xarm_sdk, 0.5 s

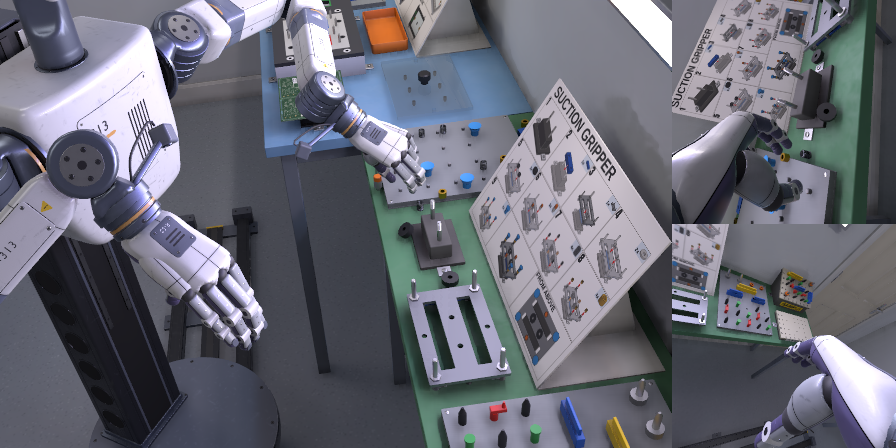R 478 -262 1129, 0 0 -100, 100 0 0, 96, tips 15 -12 123, 21 106 124, 4 106 125, -13 107 122, -28 104 102. L 447 331 882, 25 32 -91, -95 27 -16, 41, tips 15 -19 124, 24 -75 125, 6 -75 126, -10 -40 66, -21 -39 60. Base. Camera 934 -709 1754, -40 65 -64, 89 45 -10
right.set_servo_cartesian([477.6, -262.3, 1128.8, -180.0, 0.0, 90.0])
right.set_gripper_position(850)
right.move_thumb(15.0, -12.0, 123.1)
right.move_index(21.1, 105.7, 124.2)
right.move_middle(4.0, 106.2, 125.3)
right.move_ring(-12.5, 106.7, 121.6)
right.move_little(-28.1, 104.4, 102.2)
left.set_servo_cartesian([447.4, 331.2, 882.4, -170.1, 21.9, -102.3])
left.set_gripper_position(367)
left.move_thumb(15.3, -18.6, 124.0)
left.move_index(24.2, -74.8, 125.4)
left.move_middle(6.2, -75.5, 125.5)
left.move_ring(-9.6, -40.4, 65.8)
left.move_little(-20.9, -38.8, 59.9)
base.move(0.0, 0.0, 0.0)

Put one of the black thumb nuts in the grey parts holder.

right.set_servo_cartesian([477.9, -262.3, 1128.7, -180.0, 0.0, 90.0])
right.move_index(21.1, 105.6, 124.3)
right.move_middle(3.9, 106.2, 125.3)
right.move_ring(-12.6, 106.7, 121.6)
left.set_servo_cartesian([462.6, 283.4, 875.8, -172.3, 30.7, -123.9])
left.set_gripper_position(365)
left.move_thumb(15.5, -18.5, 124.0)
left.move_index(24.2, -74.9, 125.4)
left.move_middle(6.1, -75.4, 125.4)
left.move_ring(-9.6, -40.5, 65.8)
left.move_little(-20.7, -38.7, 59.9)
base.move(0.0, -0.1, 0.0)
